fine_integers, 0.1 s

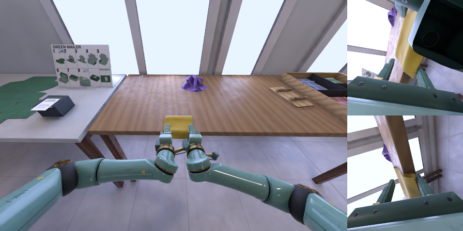R 588 -81 5, 95 1 -30, -30 5 -95, 56. L 585 27 6, 95 -2 -30, -30 -5 -95, 56. Base. Head 0 42. Camera 219 0 449, 74 0 -67, 0 -100 0
58768,-8074,492,-13887,14479,-10060,5625,58526,2699,614,-14684,14113,-10944,5572,0,0,0,4,7325

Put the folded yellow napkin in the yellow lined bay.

58388,-8075,925,-13264,13872,-10560,5624,58136,2700,925,-14058,13477,-11416,5572,-22,-3,0,22,7326
